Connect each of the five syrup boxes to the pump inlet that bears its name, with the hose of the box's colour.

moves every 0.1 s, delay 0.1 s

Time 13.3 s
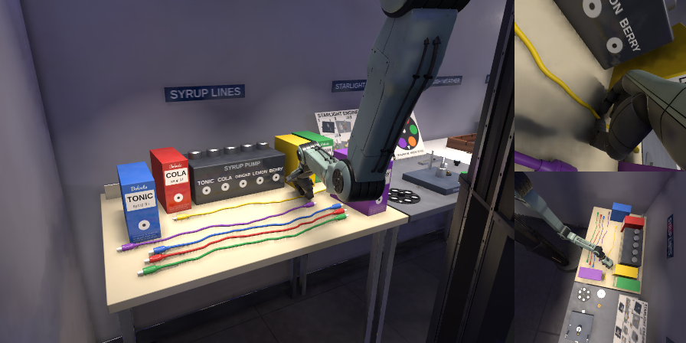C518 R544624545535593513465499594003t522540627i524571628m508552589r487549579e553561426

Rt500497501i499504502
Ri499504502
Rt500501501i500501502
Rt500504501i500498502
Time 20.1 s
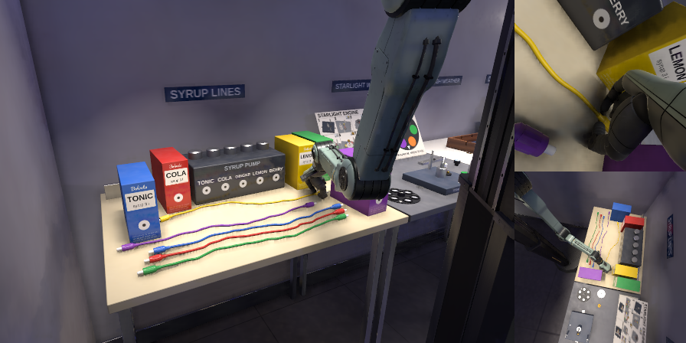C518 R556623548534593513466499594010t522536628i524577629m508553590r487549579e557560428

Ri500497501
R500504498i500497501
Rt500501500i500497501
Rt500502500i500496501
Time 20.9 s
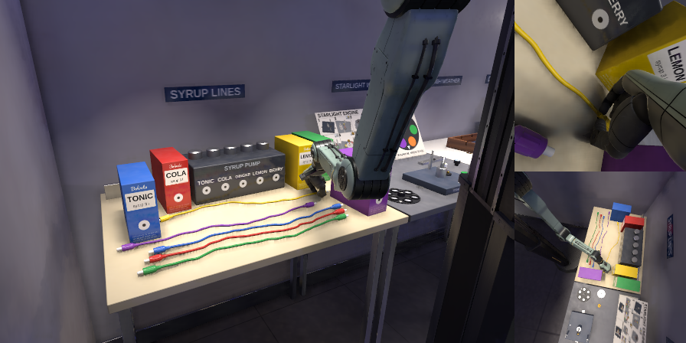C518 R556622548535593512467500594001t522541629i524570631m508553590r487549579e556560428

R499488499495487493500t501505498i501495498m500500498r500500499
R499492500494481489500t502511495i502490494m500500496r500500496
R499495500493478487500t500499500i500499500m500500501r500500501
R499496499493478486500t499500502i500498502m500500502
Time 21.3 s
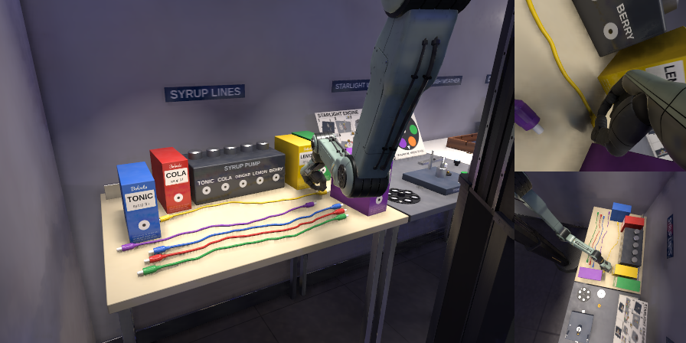C518 R556617547544588515447512584000t523548626i525563628m508553587r487549577e556559430

R499496499493479486500t499501502
R499497499491480485500t500503501i500498501
R499496499490481484500t500503499i500497499
R498496500489482483500t502510494i502489494m500500497r500500497
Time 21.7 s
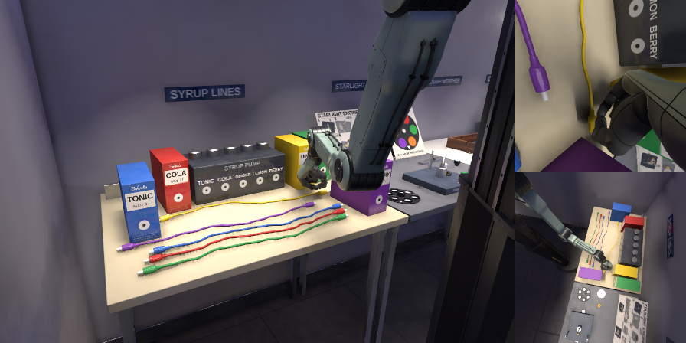C518 R557615547558579522429536560000t522548629i525563631m508552589r487549580e555557435

R498497500487484482500t503517489i504483488m500500496r500500496
R498497500485486482500t503519488i504482487m500500496
R498496501485487482500i504482487m500500496r500500497
R497496501486488484500t504519488m500500496r500500497
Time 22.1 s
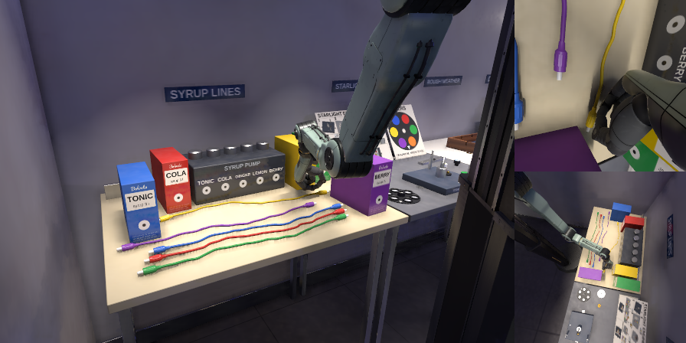C518 R557613548572565523431565531000t522549628i526561630m508553585r487549576e551552443

R497496500487490487500t503519488m500500496r500500497
R498494500491493491500m500500496r500500497
R498493499495496495500i503483489m500500496r500501497
R498495499m500500497r500501497
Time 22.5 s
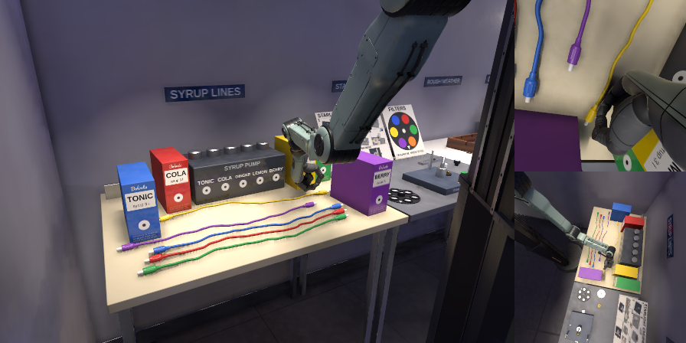C518 R556610548580555524442581510000t522549628i526561630m508553580r487549572e546546452

R499499500499500500500t503518489i503484489m500501497r500501497
R500500500t503517491i503486491
R501500500500500500500t503516491m500501500r499501498
Ri503486491r499501499
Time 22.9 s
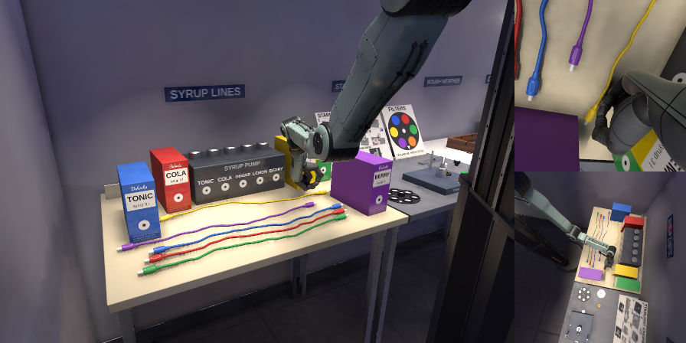C518 R555610548580555524442581509000t522549628i525561630m508554576r487550569e545545453

Rt503515491i503487492m500500501r500501500
hold
Rr500500501
Rm500500501
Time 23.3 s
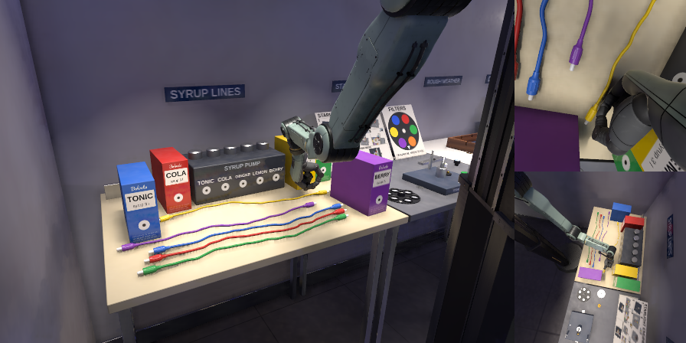C518 R556610548580555524442581509000t522549629i525561630m508554577r487551569e545545453

hold
hold
hold
hold
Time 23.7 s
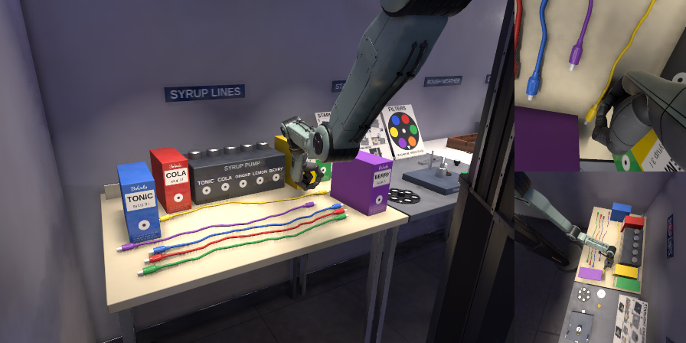C518 R556610548580555524442581509000t522549629i525561630m508554578r486551569e545545453

hold
hold
hold
hold
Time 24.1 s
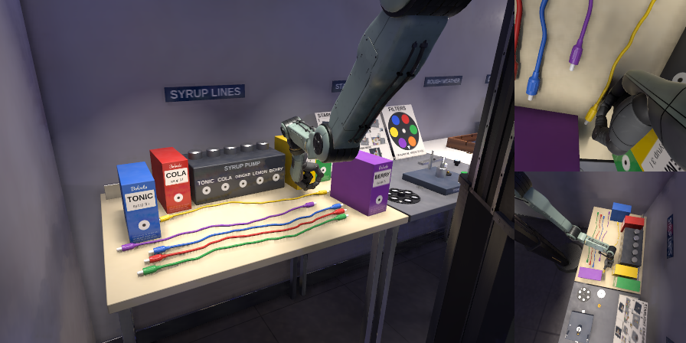C518 R556610548580555524442581509000t522549629i525561630m508554578r486551569e545545453

hold
hold
hold
hold
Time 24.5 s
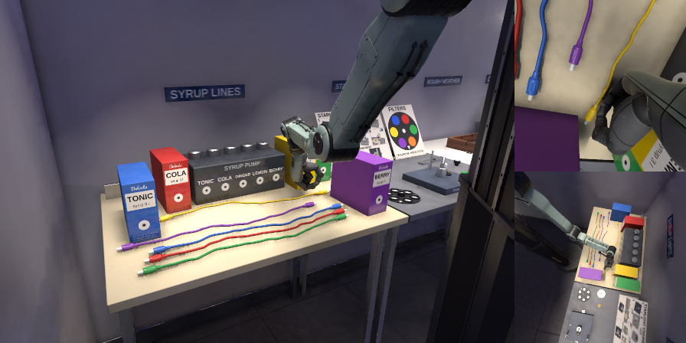C518 R556610548580555524442581509000t522549629i525561630m508554578r486551569e545545453

hold
hold
hold
hold
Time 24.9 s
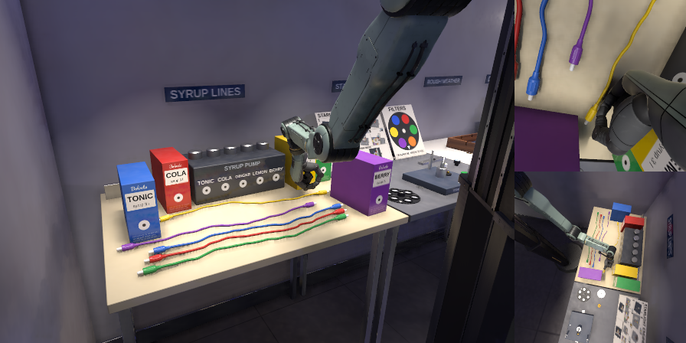C518 R556610548580555524442581509000t522549629i525561630m508554578r486551569e545545453

hold
hold
hold
hold
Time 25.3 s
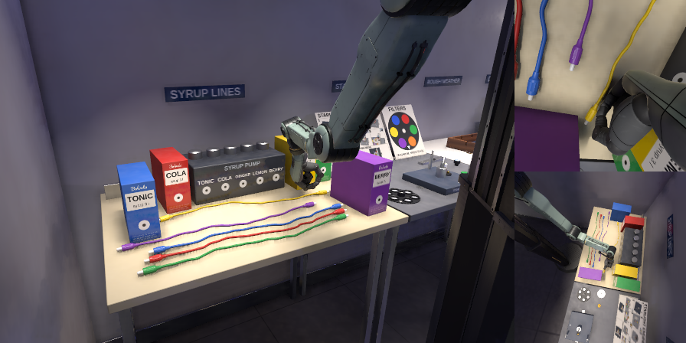C518 R556610548580555524442581509000t522549629i525561630m508554578r486551569e545545453

hold
hold
hold
hold
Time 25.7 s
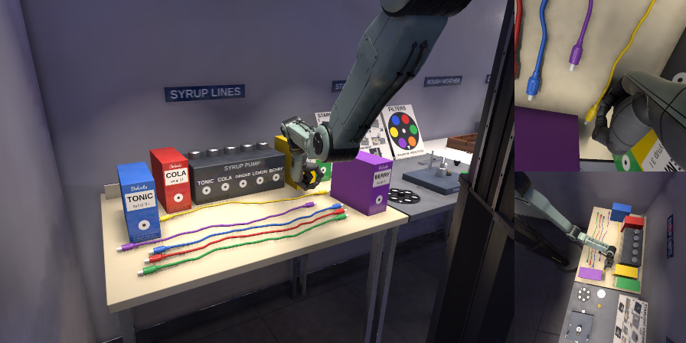C518 R556610548580555524442581509000t522549629i525561630m508554578r486551569e545545453

hold
hold
hold
hold
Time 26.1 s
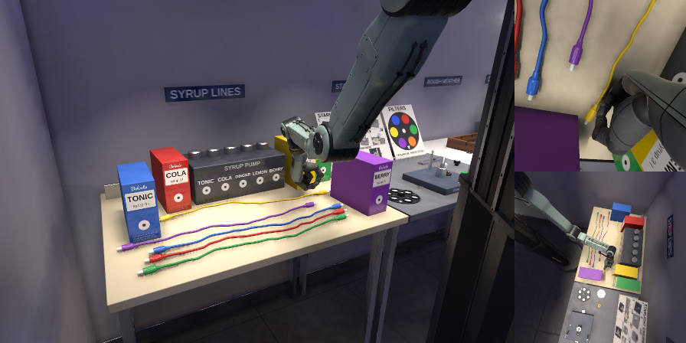C518 R556610548580555524442581509000t522549629i525561630m508554578r486551569e545545453

hold
hold
hold
hold
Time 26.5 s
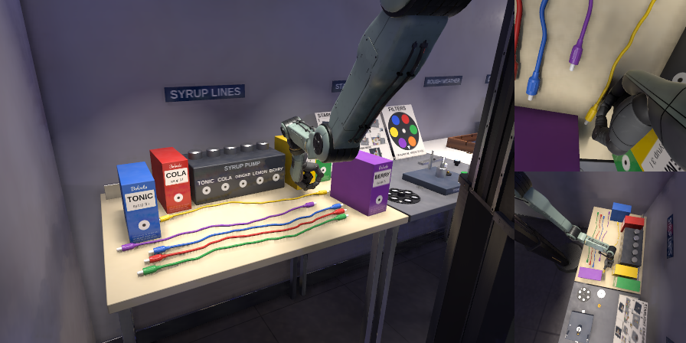C518 R556610548580555524442581509000t522549629i525561630m508554578r486551569e545545453

hold
hold
hold
hold
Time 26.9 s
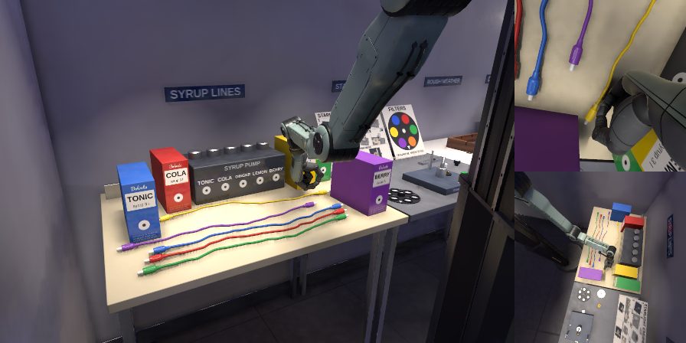C518 R556610548580555524442581509000t522549629i525561630m508554578r486551569e545545453

hold
hold
hold
hold
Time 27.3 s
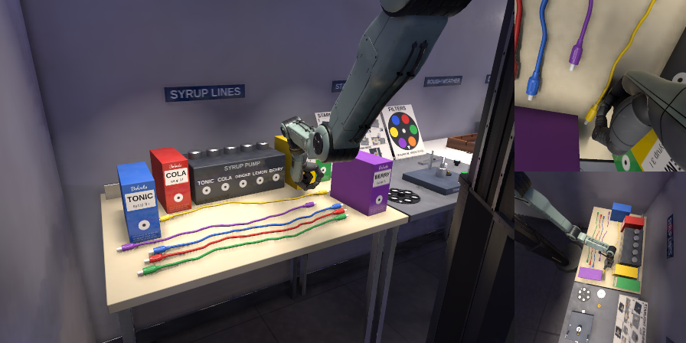C518 R556610548580555524442581509000t522549629i525561630m508554578r486551569e545545453

hold
hold
hold
hold
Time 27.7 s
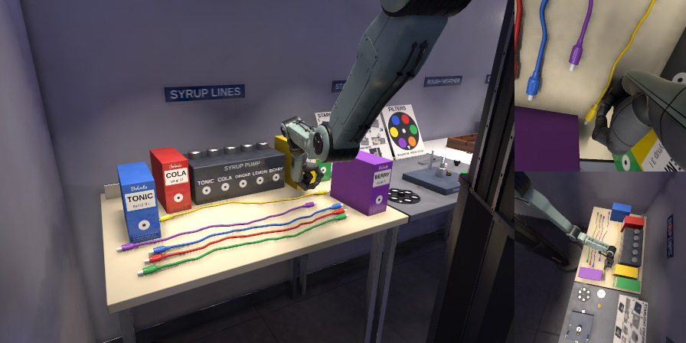C518 R556610548580555524442581509000t522549629i525561630m508554578r486551569e545545453

hold
hold
hold
hold
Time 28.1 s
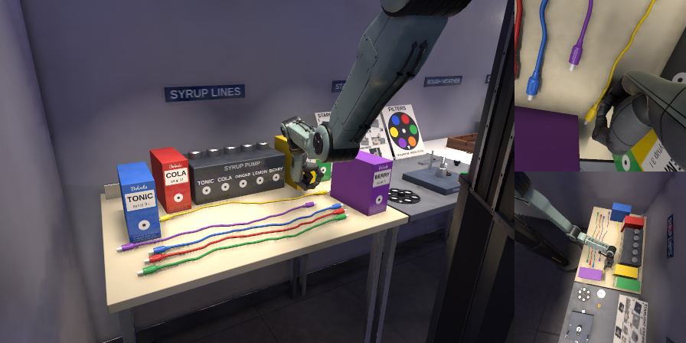C518 R556610548580555524442581509000t522549629i525561630m508554578r486551569e545545453

hold
hold
hold
hold
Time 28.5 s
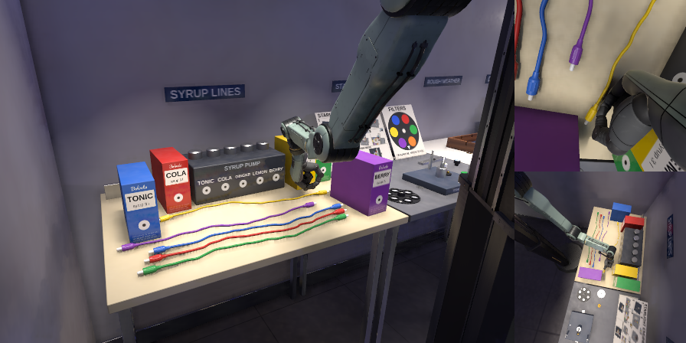C518 R556610548580555524442581509000t522549629i525561630m508554578r486551569e545545453

hold
hold
hold
hold
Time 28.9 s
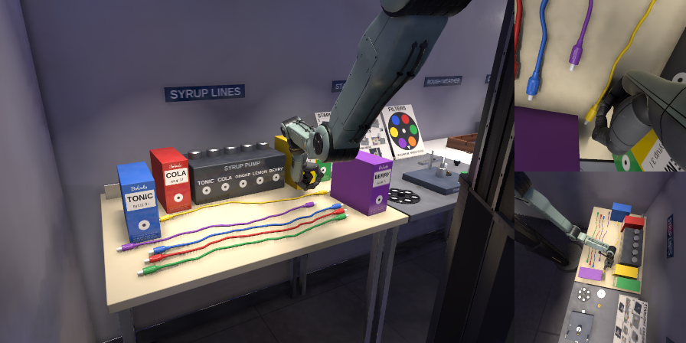C518 R556610548580555524442581509000t522549629i525561630m508554578r486551569e545545453

hold
hold
hold
hold
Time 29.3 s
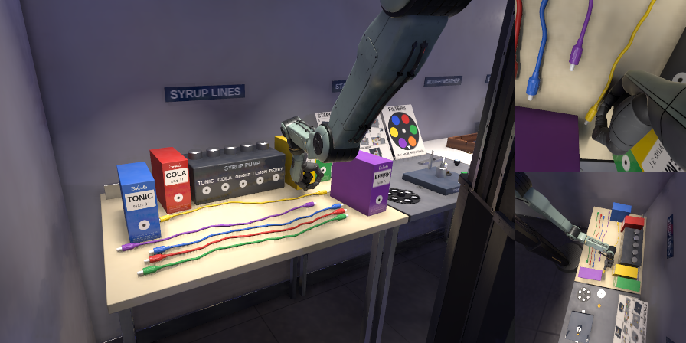C518 R556610548580555524442581509000t522549629i525561630m508554578r486551569e545545453

hold
hold
hold
hold
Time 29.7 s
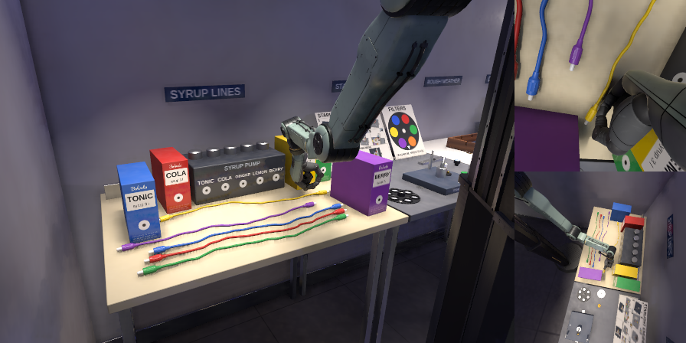C518 R556610548580555524442581509000t522549629i525561630m508554578r486551569e545545453

hold
hold
hold
hold
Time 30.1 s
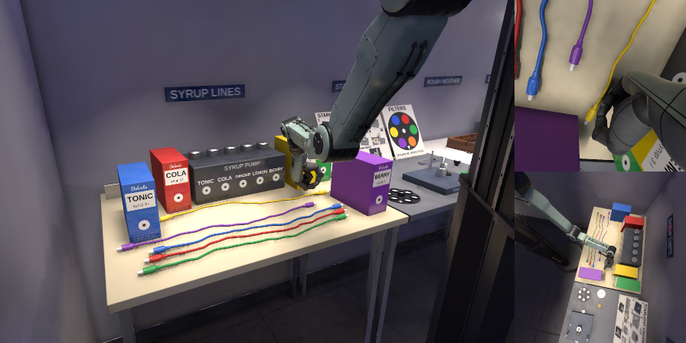C518 R556610548580555524442581509000t522549629i525561630m508554578r486551569e545545453

hold
hold
hold
hold
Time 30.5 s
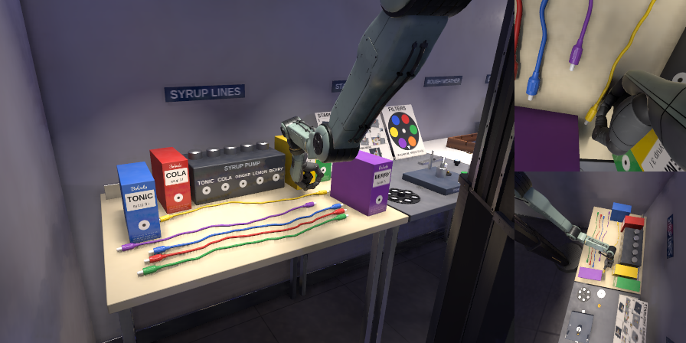C518 R556610548580555524442581509000t522549629i525561630m508554578r486551569e545545453

hold
hold
hold
hold
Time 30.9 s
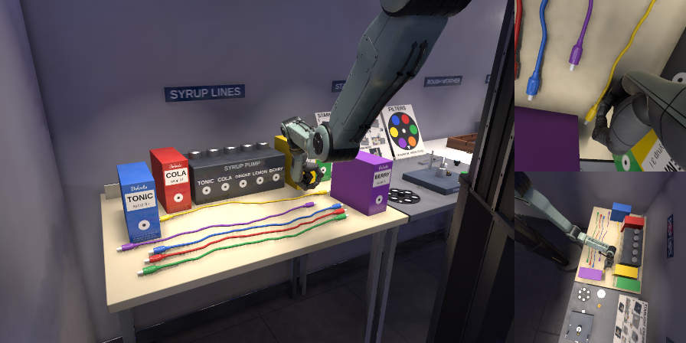C518 R556610548580555524442581509000t522549629i525561630m508554578r486551569e545545453

hold
hold
hold
hold
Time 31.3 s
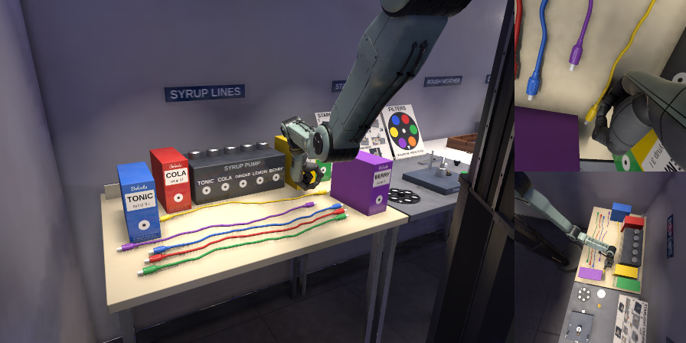C518 R556610548580555524442581509000t522549629i525561630m508554578r486551569e545545453

hold
R500500500503502502500t502513492i502490493m500500501r500499501
R501500500506505505500t501502498i500501497m500498504r500498505
R502500500509507510500t500490501i498514500m500499504r501497508
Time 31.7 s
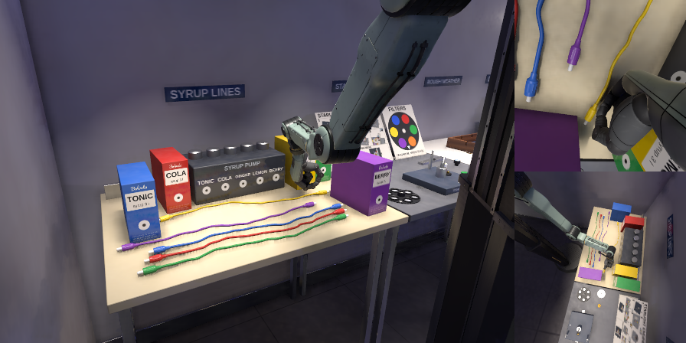C518 R556610548580556524440579513000t522549628i526561630m508554579r486550570e546546452

R503500500513509513500t500484501i497517501m500499509r501498508
R504500500515511515500t500486501r500500506
R503500500515511517500m500500506
R503501500515512517500
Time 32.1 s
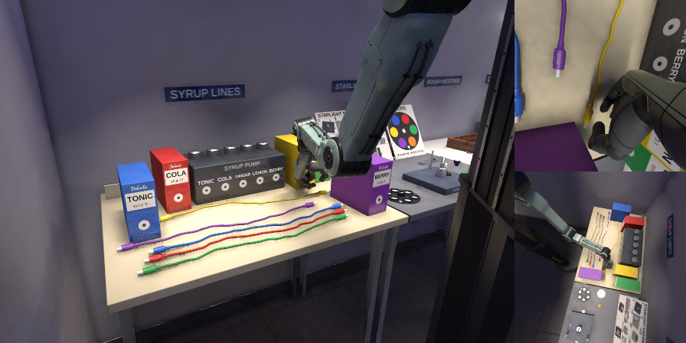C518 R556610548570567524429560537012t522535629i523578631m508552588r487548579e550552444

R503501500514514518500
R504501501512515518500
R504501501510517516500
R503501501507519515500
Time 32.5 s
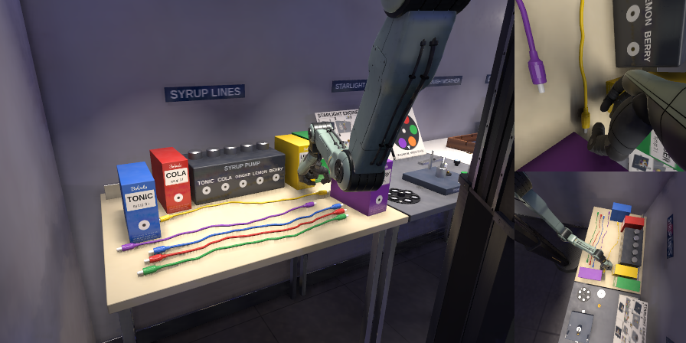C518 R557611548555580525428530563013t522534629i523579631m508552589r486549580e556558434

R503501501506520515500
R503501501505521513500
R503501500504522512500
R503501501504521511500
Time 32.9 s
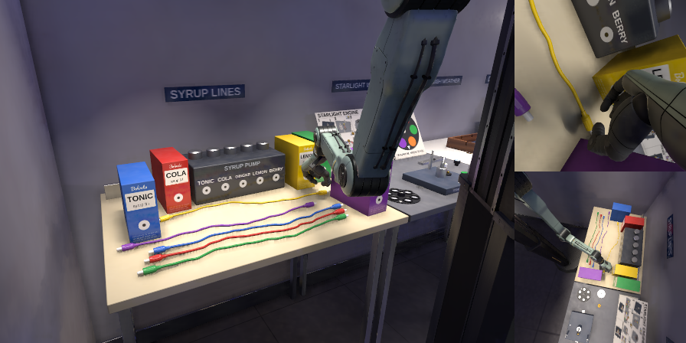C518 R558612548543589516448510585013t522534629i523579631m508552589r486549580e557559431

R503501501505518508500
R505502502503512505500
R507503502502506503500
R505502502
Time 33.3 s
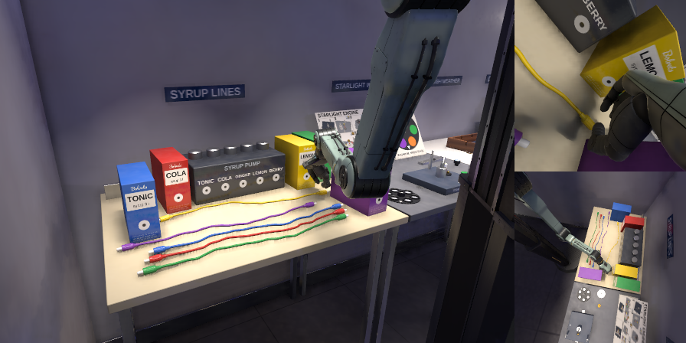C518 R560613549535593511469500595013t522534629i523579631m508552589r486549580e557560429

hold
R500500500
hold
hold
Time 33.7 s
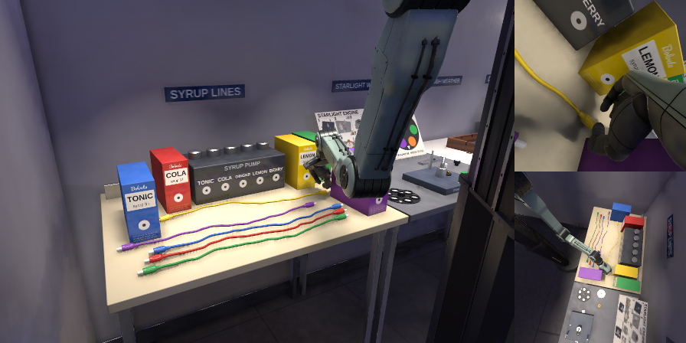C518 R560614549535593511470500595013t522534629i523579631m508552589r486549580e557560429

hold
R495508498t500503500i500496500
R491517497500501500500t500505500i500495500
R491521497i500495500
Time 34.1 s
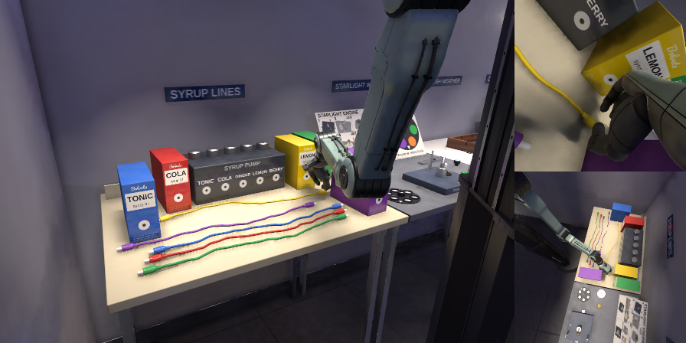C518 R559616549535593511470500595011t522535629i523577631m508552589r486549580e557560429

R494519498i501495500
R497514498i501495500
R499509499t500501500i501495500
R500505499t500502500i500495500
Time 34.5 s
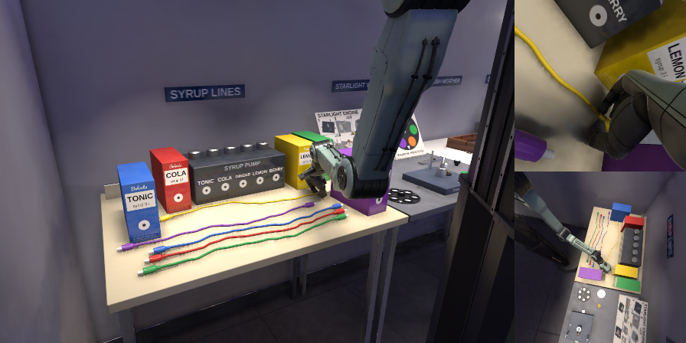C518 R557623548535593512470499596003t522539629i525570630m508552589r486549580e556560429

R501505498t500504500i500496501
Rt500504500i500496501
Rt500502499i500498500
R501505498t502510494i502492495m500500497r500500497
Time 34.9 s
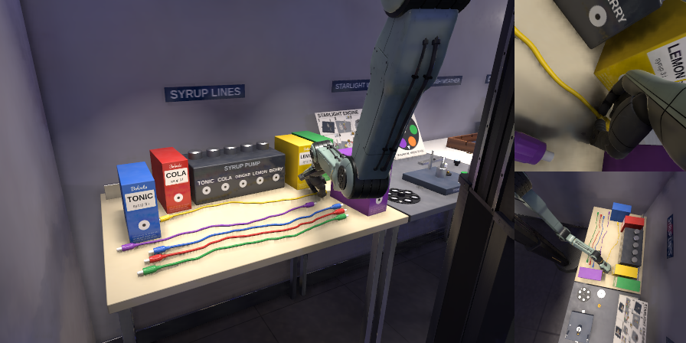C518 R557623548535593512470499595000t522541629i525567630m508552589r486549580e556560429

Rt503517491i503485491m500500496r500500496
Rt503520489i504482490
Ri503483491m500500496r500500497
Rm500500496r500500497
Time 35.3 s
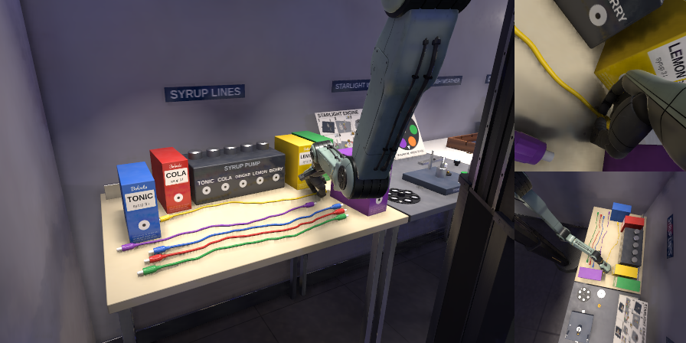C518 R557623548535593512470499596000t522543627i525565629m508552585r486549576e556560429

Rm500500496r500500497
R501502498m500500496r500501497
R501495498m500500496r500501497
R500488497499499499500
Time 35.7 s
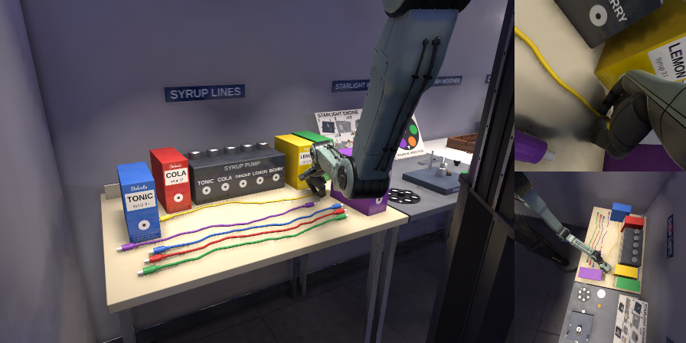C518 R557623548535593511470499596000t522543628i525565629m508552580r486549572e556560429

R500486498497494495500t502516492i503486492m500501497r500501497
R500489498493488491500t502511495i502490495m500501497r500501497
R500492498491483489500t501509497i501492497r500501497
R500494497490480487500t502510496i502491496m500501498r500501498
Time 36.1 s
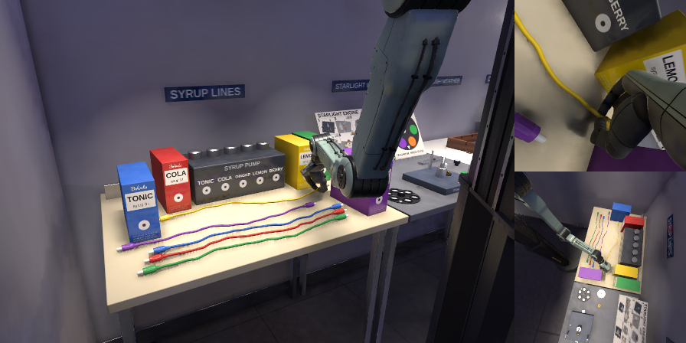C518 R557618547542590510459509591000t522543628i525565630m508553576r486551568e556560430

R500495497489480486500m500501499r500501499
R500496496489480485500t502512494i502489494m500501500
R499496498489480485500t501511495i501490495
R498497499488481485500t501510495
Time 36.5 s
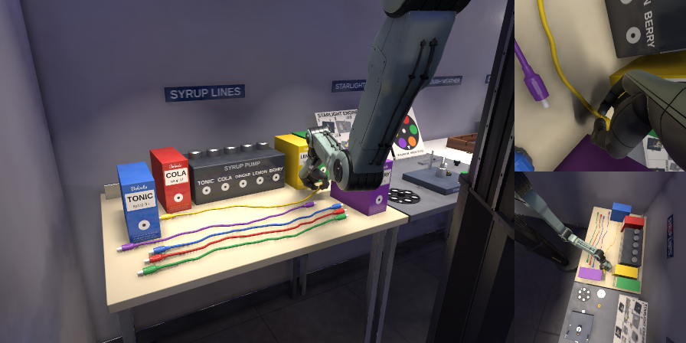C518 R558616546558580513438534570000t522543629i525565630m508554575r486552567e555557435

R497496501487482485500t502512494i502489494
R497496501486482485500t502514493i503487493
R497496503486482485500t502512494i502489494
R496497503486483485500t502511495i502490495
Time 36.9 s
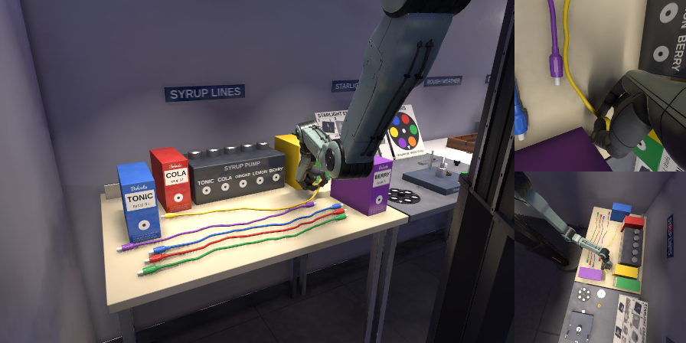C518 R557613546572568517433561541000t522543629i525565630m508554575r486552567e551553443

R496496503487484486500t502513493i503488493
R497496502488486488500t502515492i503486492
R497495501492491492500i503487493
R497494499496495496500t502510495i502491495
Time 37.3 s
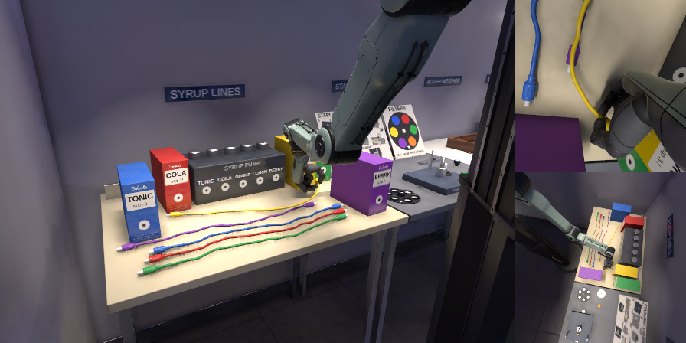C518 R556611548580556523441580513000t522543629i525565630m508554575r486552567e546546452

R498496498498498499500
Rt501510495
hold
hold
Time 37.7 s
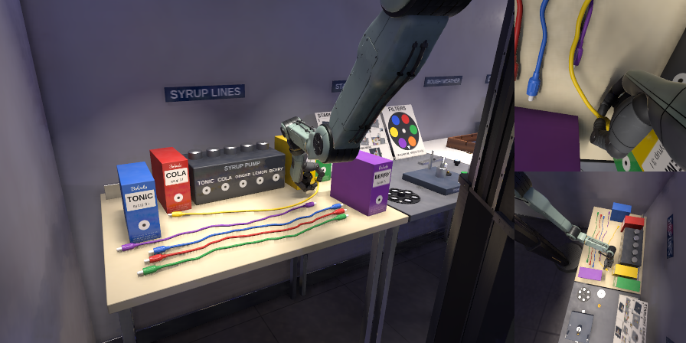C518 R556610547580555524442581509000t522542629i525565630m508554575r486552567e545545453

hold
R498500501500491500500
R496500502501481500500
R497501503502477501500
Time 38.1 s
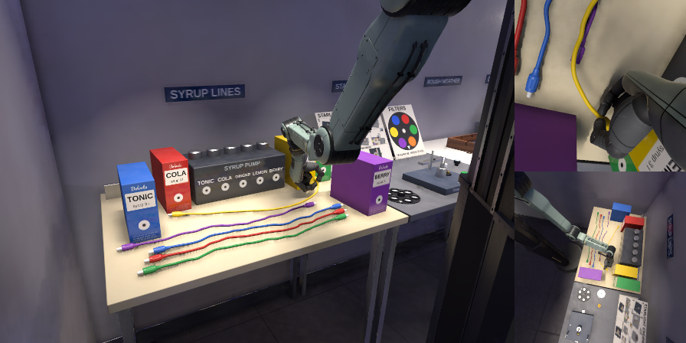C518 R555610548577555531441581503000t522542629i525565630m508554575r486552567e545546452

R499500505502476501500
R501500508501478500500
R501501510501482500500
R501501507501489500500
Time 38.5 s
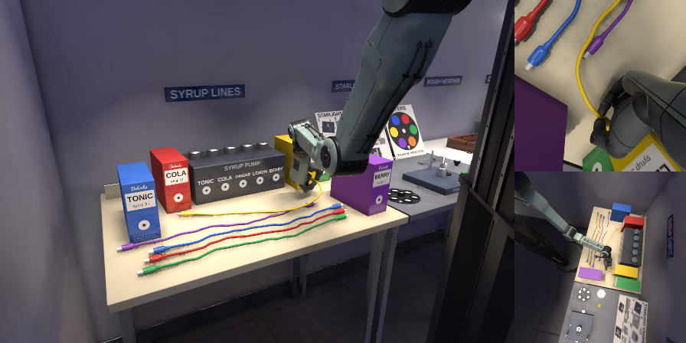C518 R554610552562555557443581485000t522542629i525565630m508554575r486552567e549551444

hold
R500499500
hold
hold
